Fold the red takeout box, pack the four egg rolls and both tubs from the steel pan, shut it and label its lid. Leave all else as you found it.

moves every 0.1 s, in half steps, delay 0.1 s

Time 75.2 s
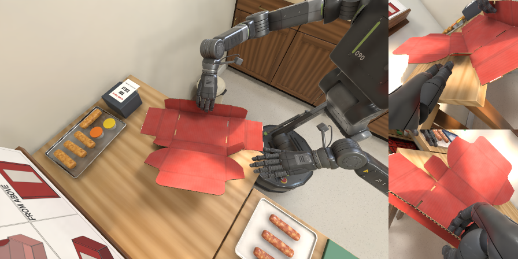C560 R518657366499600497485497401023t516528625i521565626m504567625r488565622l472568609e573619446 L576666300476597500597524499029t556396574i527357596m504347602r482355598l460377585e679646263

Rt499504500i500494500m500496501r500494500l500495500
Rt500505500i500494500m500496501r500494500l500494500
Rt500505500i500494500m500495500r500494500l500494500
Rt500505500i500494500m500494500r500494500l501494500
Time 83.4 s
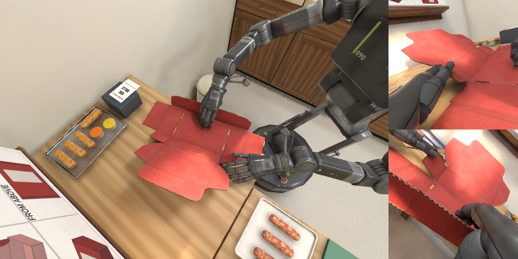C560 R521669355490597480462477410085t515497624i521597625m504597625r488598621l472598606e581631447 L545675307447581526583543536029t557397574i527357597m504347602r482355598l460377585e666661287

L495504497498506498500t498500500
L496510487493522497500
L496514474487536496500t498499500
L497514472486542492500t496499500
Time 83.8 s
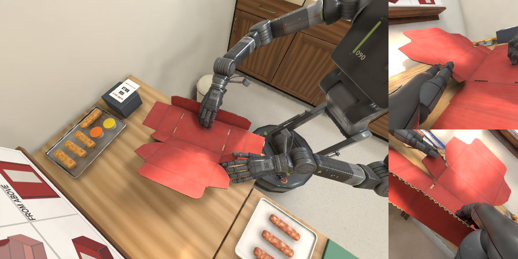C560 R521669355490597480462477410086t515497624i521597625m504597625r488598621l472598606e581631447 L545675306449582528585543529030t556397574i526356596m504347602r482355598l460377585e666658282

Rm500501502 L500506478490542490500i503501502
Rm500500502 L503500481491542485500t498499500
L503498483489542486500t502500501
L501494480485540486500i503500499
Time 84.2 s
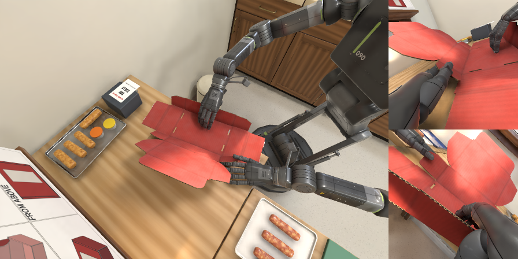C560 R521669355490597480462477410086t515497624i521597625m504598625r488598621l472598606e581631447 L546677302464587534592538499029t554396574i526357597m504347602r482355598l460377585e659639258

L499492480484538489500t498500501i503501501
Rm500499502 L497490484482538489500t498500500i503500499
L496486489481538493500t496499500
L493484495476536500500i504499498
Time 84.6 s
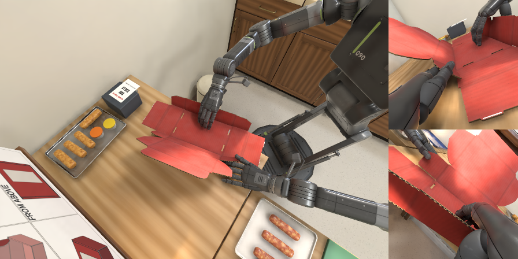C560 R521669355490597480462477410086t515497624i521597625m504598625r488598621l472598606e581631447 L547676297481593530591528469029t557397575i526358598m504347602r482355598l460377585e649622249

L491484497469530507500t494498500
L492486501464522512500i506499499
L495488507462514517500t494497500i507499499
L498488514463506519500t497498500i508499499
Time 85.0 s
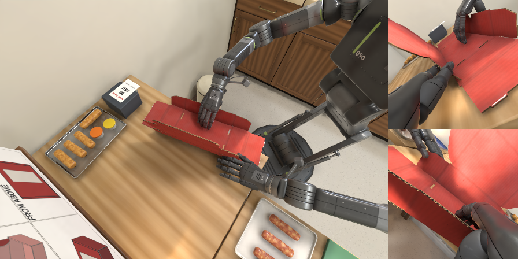C560 R520669355490597480462478410085t515497624i521597625m504597625r488598621l472598606e581631447 L547673294482597514581522446029t556397574i523358598m504347602r482355598l460377585e646618249

Rm500500503 L501488520467502520500t497498500i508498498
L501492518480502514500t498499500i509498497
Lt496499500i510497496
Lt494498500i510496495
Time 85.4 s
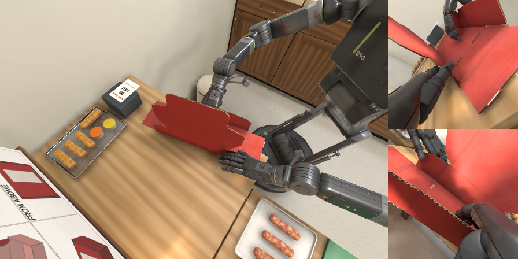C560 R520669355490597480462477410085t515497624i521597625m504597625r488598621l472598606e581631447 L546671294471595493579520442028t557397574i522359599m504347602r482355598l460377585e647618248

Lt496498500i511495495
Li512495494
hold
Lt496498500i513496493
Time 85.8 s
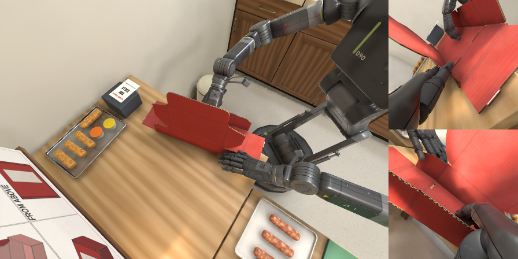C560 R520668355490597480462477410085t515497624i521597625m504597625r488598621l472598606e581631447 L546671294471595492579520442029t556396574i522358599m504347602r482355598l460377585e647618248

Lt498499500i514496493
Li514495492
Lt497499500i514495492
Lt497499500i514495491
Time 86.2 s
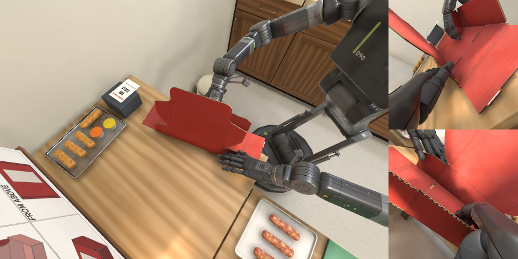C560 R520668355490597480462477410085t515497624i521597625m504597625r488598621l472598606e581631447 L546671294471595492579519442029t556396574i525358599m504347602r482355598l460377585e647618248

Lt498499500
Lt497499500
Li511496491
Rm500501502 Lt498499499i510496491
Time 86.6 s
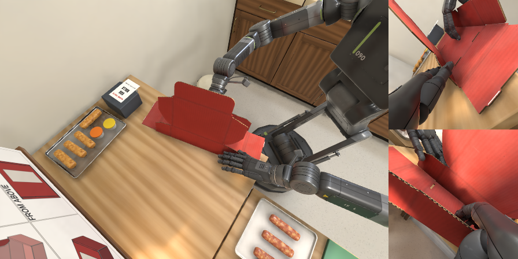C560 R520669355490597480462477410085t515497624i521597625m504597625r488598621l472598606e581631447 L546671294471595492579519442029t556396574i528357598m504347602r482355598l460377585e647618248

Lt498499499i510496491
L496498513i510496491
L488498512505514503500i509496490
L478498514507522505500
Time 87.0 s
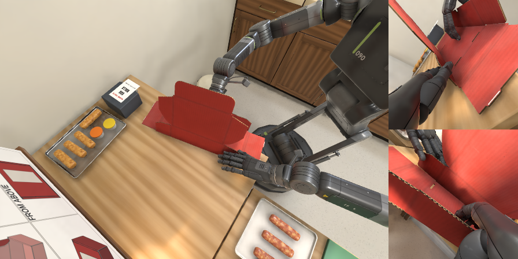C560 R520669355490597480462477410085t515497624i521597625m504597625r488598621l472598606e581631447 L546671295471595493578520441029t555396574i529357598m504347602r482355598l460377585e646617248

L481498518501518508500i508498492
L492500522492510510500t498500501i507495490
L503504528484498511500i506496494
L510506533480488512500t497500501i505496495e516548520
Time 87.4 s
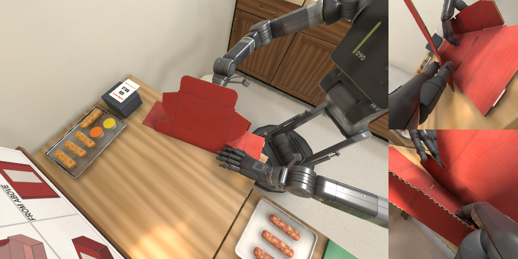C560 R520669355490597480462478410086t515497624i521597625m504597625r488598621l472598606e581631447 L543671296466594495572523435028t555395573i530357594m504347602r482355598l460377585e645617248

L510506523485488509500e515546518
Lt501500500i504500501e508524509
Lt502500500i503500502
Rm500499503 Lt503500500i502500502
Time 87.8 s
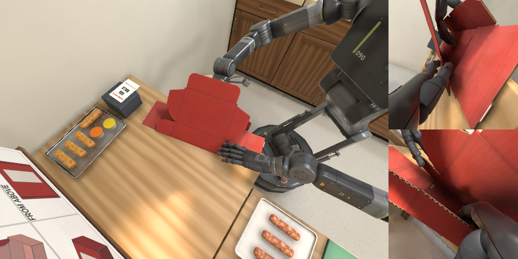C560 R521669355490597480462477411086t515497624i521597625m504598625r488598621l472598606e581631447 L545671299461591484575522438031t553396574i531353590m504347602r482355598l460377585e647624251

Li502501503
L503508506498494500500i501502503
Rm500499502 L510512508500486500500t501500500i500502503
L514516510504484499500t500501500i500503504
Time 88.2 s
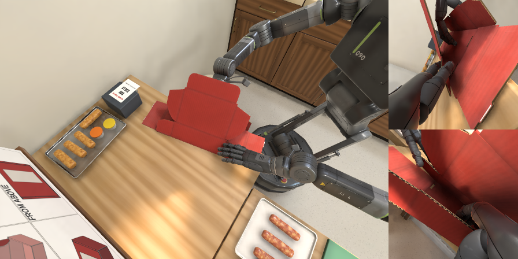C560 R521669355490597480462477411086t515497624i521597625m504598626r488598621l472598606e581631447 L545671300460590483576522439031t556396574i530353591m504347602r482355598l460377585e648625251

L514520510506486499500t500501500i500504505
Rm500498502 L512520508508488497500t499500500i501505506
L509520507510488496500t498499500i501505507
L505518503508492497500i502506508
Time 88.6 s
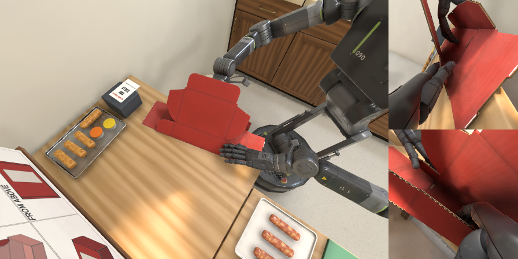C560 R521669355490597480462477410086t515497624i521597625m504598625r488598621l472598606e581631447 L548674302462591484582525448033t558398574i526352590m504347602r482355598l460377585e651631254

Rm500497502 L502514502t498499500i503507509
Lt501500500i504508510
Lt501500500i504506508
Lt501500500i504507509
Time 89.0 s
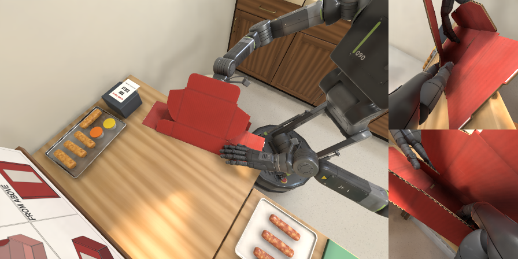C560 R521669355490597480462477410086t515497624i521597625m504598625r488598621l472598606e581631447 L549675303462592487584528453031t556396574i526352592m504347602r482355598l460377585e652632255

Rm500497502 L503512504t499500500i504509511
L504512510t501500500i505510511
L506512513t501500500i505511511
Rm500497502 L507514515t499500500i507510511
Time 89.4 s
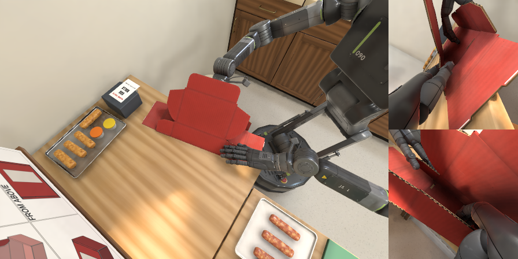C560 R521669355490597480462477410086t515497624i521597625m504598625r488598621l472598606e581631447 L549674303462592487584528453031t556396574i524353593m504347602r482355598l460377585e652633255

L506516513
Rm500497502 Li508510510
Lt494498500i511510510
Lt497499500i512510510
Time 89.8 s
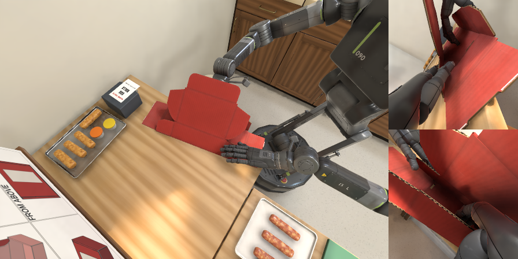C560 R520669355490597480462477410086t515497624i521597625m504597625r488598621l472598606e581631447 L549675305462592487584529454031t556397574i521355595m504347602r482355598l460377585e653634256

Lt498499500i513511511
Li513511511
Lt503501500i514512511
Li512512511
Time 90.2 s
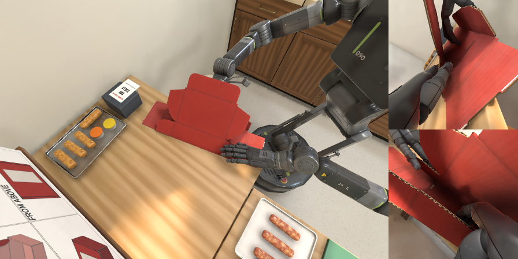C560 R520669355490597480462477410086t515497624i521597625m504597625r488598621l472598606e581631447 L549674305462592487584529455029t553395574i522355595m504347602r482355598l460377585e653634256

Li513512511
Li513512511
Li514512512
Li514513512
Li515513512
Li516513512
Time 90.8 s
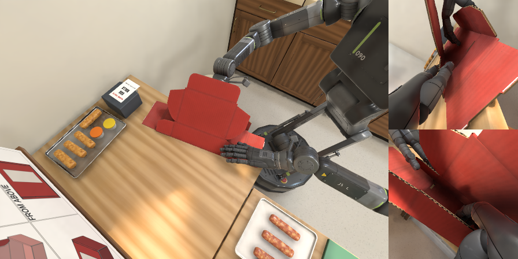C560 R520669355490597480462477410086t515497624i521597625m504597625r488598621l472598606e581631447 L549674305462591487584529455029t555396574i523356596m504347602r482355598l460377585e653634256

hold
Li517513511
Li517513510
Rm501497503 Li517512510
Li517514511
L507518507i517514511
L497506494492514489500
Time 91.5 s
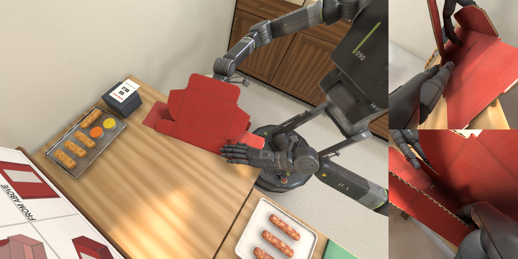C560 R520669355490597480462477410085t515497624i521597625m504597625r488598621l472598606e581631447 L549674304462591487585529456030t555396574i525356596m504347602r482355598l460377585e653634256

L486494476491522483500i517514511
Rm500497502 L482488467499520480500
L484490466508512476500i513512509
L493496473520498474500i505510508
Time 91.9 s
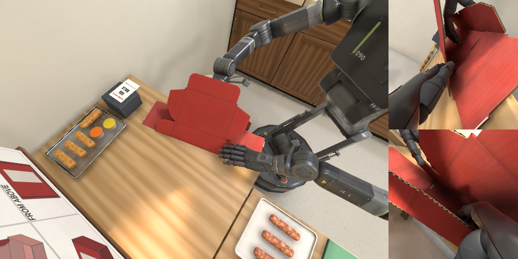C560 R520669355490597480461477411086t515497624i521597625m505598625r488598621l472598606e581631447 L546671300469595492582523448028t558397574i538361600m504347602r482355598l460377585e647624251

L504506479528484473500t498499501i501507506
L512514488532474474500i498506506
Rm500496502 L519516495529466479500t496499501i497505505
L536502500518468485500t498499500i497504504
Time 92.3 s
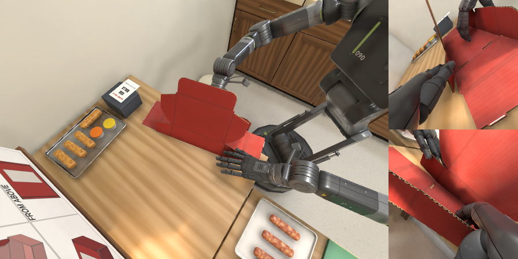C560 R520669355490597480462477410086t515497624i521597625m504597625r488598621l472598606e581631447 L548671297485598509591518464025t557397574i538366605m504347602r482355598l460377585e648623250

Rm500496502 L556484505505474491500t497499500i497499499
L567470503497476492500t499500500i497497497
L569470500495478493500t501500500i497495496
L566466505495474495500t501500500i495493494
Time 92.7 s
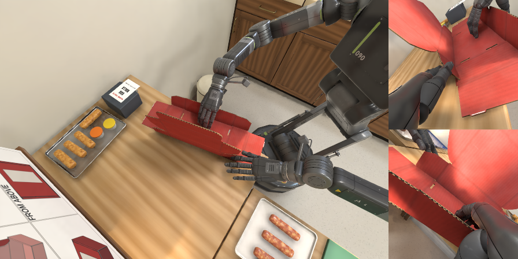C560 R520669355490597480462477410086t515497624i521597625m504597625r488598621l472598606e581631447 L561667298489599510598512483024t554396575i534366605m504347602r482355598l460377585e658622246

Rm500496502 L561458510493466495500i494493494e521492492
L544444519489452498500i495494494e487506506
L524434522486442500500
L509452517490456502500t501501500
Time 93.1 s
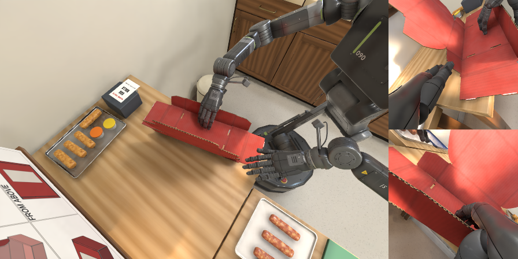C560 R520669355490597480462478410085t515497624i521597625m504597625r488598621l472598606e581631447 L572659299489599503599510506028t556396574i528358599m504347602r482355598l460377585e659622246

L499478508t501500500
Lt500500499
Lt499500500
L496502499500500500500t499500500
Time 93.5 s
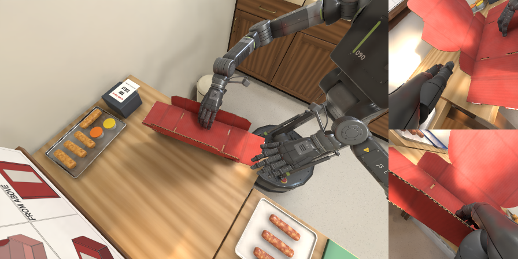C560 R520669355490597480462477410086t515497624i521597625m504597625r488598621l472598606e581631447 L573653302488599497596512525029t556396574i527357597m504347602r482355598l460377585e652625250

Rm500496503 Lt507505503i499503504m500501502
Lt522527517i497509510m500510509r501504504l500501501
Lt518556535i495524521m500526518r503512511l503504506
Lt489582545i495533522m500538519r504528520l507512513
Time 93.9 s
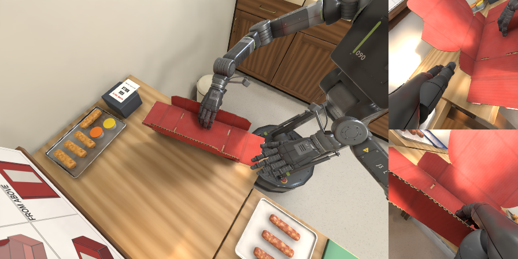C560 R520669355490597480462477410086t515497624i521597625m504597625r488598621l472598606e581631447 L573653302488599497596513525033t563402578i526360601m504349605r482356598l460377585e652625250

Lt443591534i497526516m500536513r504525516l509513513
Lt444565516i499515507r503523512l508513511
Lt460535501i499506503r502514506
Lt487513497l503505503
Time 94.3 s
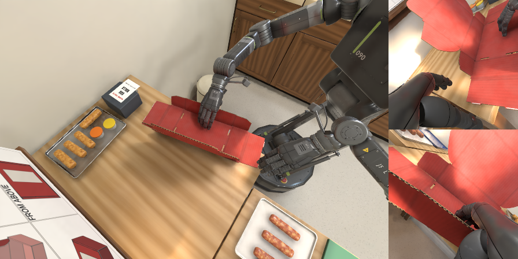C560 R520668355490597480462477410086t515497624i521597625m504597625r488598621l472598606e581631447 L573653302488599497596513525096t524505625i521393623m504392625r487387619l470393600e652625250

Lt495505498
Lr500501500
hold
hold
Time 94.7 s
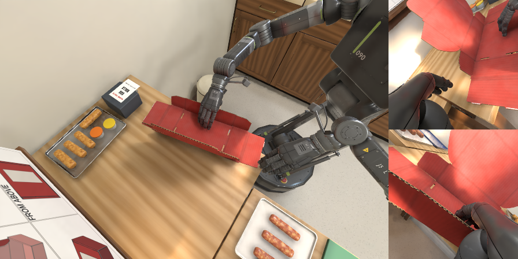C560 R520668355490597480462477410086t515497624i521597625m504597625r488598621l472598606e581631447 L573653302488599497596513525096t516512623i521395624m504393625r488393622l473399604e652625250

Rm500495502
hold
hold
L498500498
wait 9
Rm501496501
hold
hold
Rm500495502
hold
Rm500495503
Ri501500500
hold
hold
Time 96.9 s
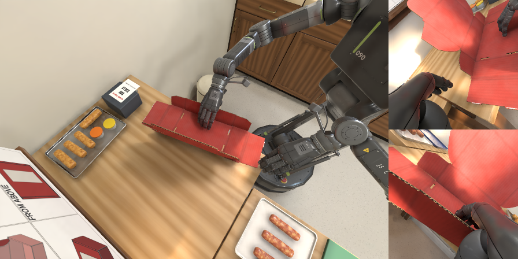C560 R520669355490597480462477410086t515497624i522597625m504597625r488598621l472598606e581631447 L573653302488599497596513525096t516512623i521395624m504393625r488393622l473398604e652625250

hold
hold
Rm500495503
hold
hold
hold
Ri499500500
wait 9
R505530503 L495500507502498500500t499498501i500503501m500501500r500501500l499501500
R505518503 L492490548511482504500t499487502i500509501m500507500r500506500l500506503
R503504504 L487480591518466511500t500482502i500514501m500512500r500512500l500510505
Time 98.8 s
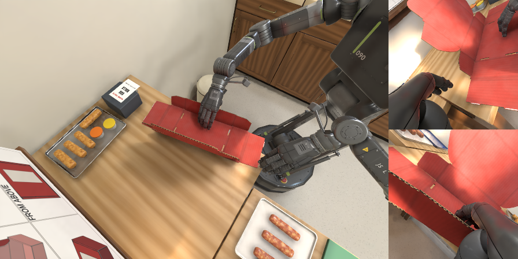C560 R521668355490597480462478410086t515497624i521597625m504597625r488598621l472598606e581631447 L573652303488599498595512527096t515512623i521396625m504394625r488394622l473400604e652625250

R494492503 L486474616523458514500t500486501i500512500m500513500r500512500l500512504
R487486504m501494501 L487474612523460514500t500490500i500510500m500513501r500512500l500512502e411550607
R485488505m501495500 L492480583518470509500t500490500i500511500m500512501r500512500l500508501
R489490504m500501498 L496486549511482506500t500489500i500511500m500512500r500512500l500505500
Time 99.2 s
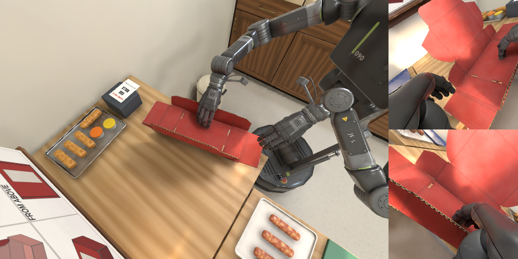C560 R519667355493598484461482410083t515497624i521597625m504592628r488598621l472598606e579629446 L570648326477597509583514555067t515494625i521412626m504410626r488409622l473415609e635637269

R490494502m500504498 L499490531507488505500t500501500i501500500m500503500r500507500l500499500
R490494500m499505498 L500492526507488503500t500493499i500503500m500502499r500506500l500503500
R490496502 L498490535507490505500t500501500m500503500r500502500l500502500e464476514
R489498504 L498492535507492505500t500497500m500505500r500504500l500503500e432410473
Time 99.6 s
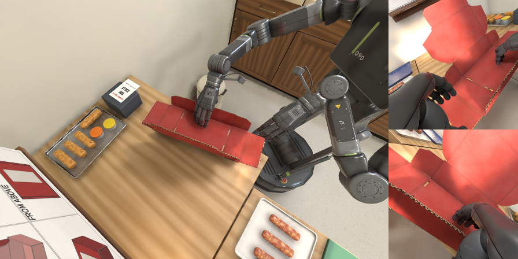C560 R516666356493599484461483409085t515497624i521597625m504596625r488598621l472598606e578628445 L569646333474596512576513564054t515486625i521418626m504417625r488419622l473418609e629640279

R489498504 L499494527507490503500t500498500i500503500m500505500e427386466
R488500502500502500500 L498494533511484502500t501488498i500505499m500501499l500501500e428392494
R482500503 L493490564519476503500t500498500i500502500m500501500e417394539
R479508506 L489496587527470503500t500493499i500505500m500503500e418408567
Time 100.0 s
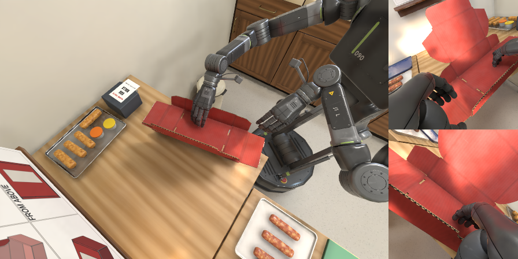C560 R512666357493599485461483410085t515497624i521597625m504597625r488598621l472598606e577627443 L567644344468593517567510573041t516479624i521424625m504422625r488422622l473420609e610615279

R485516505 L481530580530478497500t499505500i500499500m500501500e459472556
R496522501 L477564557525490492500t500503500e494526534
R504526497 L486578525500496500500m500499500e501536530
R506532499 L494572503478500512500e496526535
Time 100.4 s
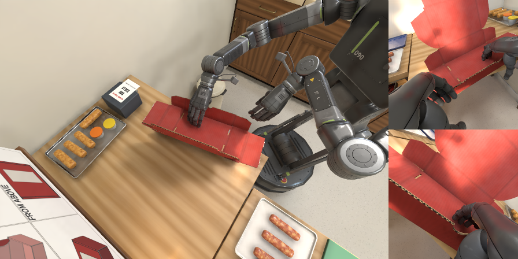C560 R510668357492598483461481410085t515497624i521597625m504596624r488598621l472598606e576628442 L563653357468591527559497581044t515482624i521424625m504423625r488422622l473420609e605613287

R504532499m500501502 L500542498480502512500e496512525
Ri501500500m500501503 L500516498
hold
L497502494500500498500
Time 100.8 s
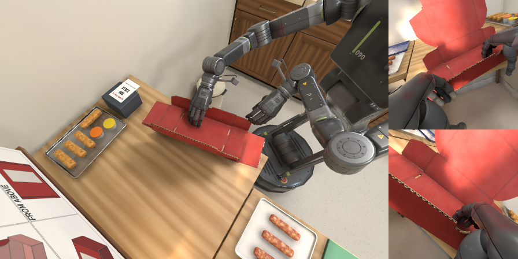C560 R510669357490598481461478411085t515497624i521597625m505596624r488598621l472598606e577629442 L563660357462591517559510580045t515483624i521423625m504423625r488422622l473420609e604616292

Rm499502503
hold
Rm499503504
hold
Rm498503503 L497498496
L497496496
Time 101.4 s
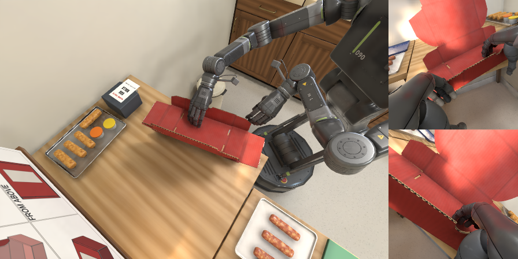C560 R510668357490598480461478411085t515497624i521597625m505596625r488598621l472598606e577629442 L563660357463591516559510580045t515483624i521423625m504423625r488422622l473420609e604616292

hold
R504532499m498504502 L497500496
hold
hold
Rm499504502 L491500483
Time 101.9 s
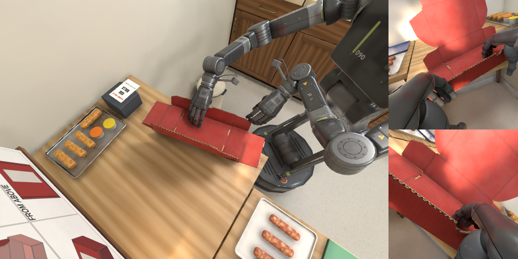C560 R510668357490597480461478411085t515497624i521597625m504596625r488598621l472598606e578629442 L563660357463591516559510580045t515483624i521423625m504423625r488422622l473420609e604616292

L482498465
Rm499504502 L473496450502500500500
L466496447
L459494452e510480464
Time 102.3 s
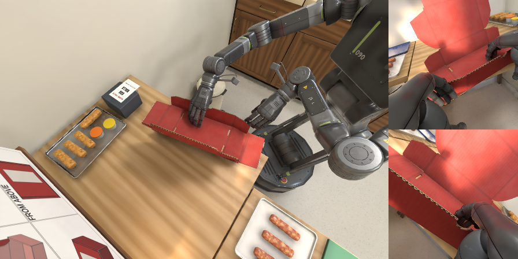C560 R510669357490597480461478411087t515497624i521597625m504599625r488598621l472598606e578629442 L560659351463591516559510580044t515483624i521423625m504423625r488422622l473420609e606614286

Rm499500502 L453492461e504478475
Ri499499500m499499502 L449492472e500482488
Rm499498502 L444494483e494486499
L443494500i501498500
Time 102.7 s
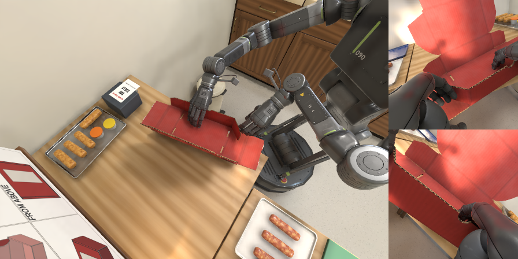C560 R510669357490597480461478411087t515497624i521597625m503600625r488598621l472598606e578629442 L551658343463591517559509580044t515483624i520425625m504423625r488422622l473420609e607611281

Rm500497502 L442496514
Rm500496502 L444498526i501497501
L451504533i501497501
Rm500495502 L466504526
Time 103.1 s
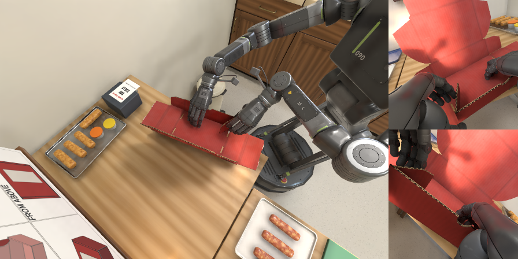C560 R510669357490597480461478411087t515497624i521597625m504600625r488598621l472598606e578629442 L540657345463591517559509580045t515483624i521423625m504423625r488422622l473420609e604609286

L484502511
Rm500494502
Ri501500500 Li500501500
Rm500493502
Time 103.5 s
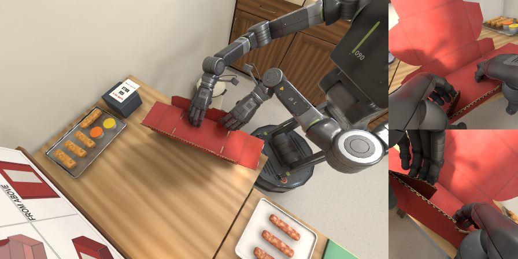C560 R510669357490597480461478411087t515497624i521597625m504600625r488598621l472598606e577629442 L535658349463591517559509580046t515483624i522421626m504423625r488422622l473420609e602610291

Rm500493502
Rm500492502 Lt500495500m500505500r500505500l500505500
hold
Rm500491502 Lr500505500
Ri500500501 Lt500496500m500505500r500505500l500505500
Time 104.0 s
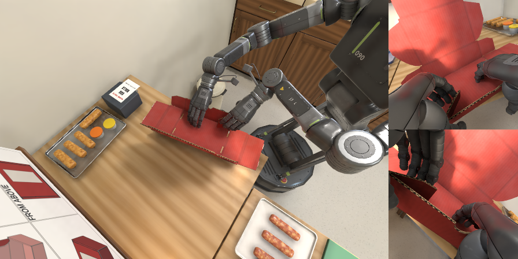C560 R510669357490597480461478411086t515497624i521596625m504599625r488598621l472598606e577629442 L535658349463591517559509580041t515480624i522421626m504426625r488426622l473424609e602610291

Rm500491502 Lr500505500l500505500
Rm500490502 Lt500497500m500505500r500505500l500505500
Lt500497500m500505500r500505500l500505500
Lt500497500m500505500r500505500l500505500
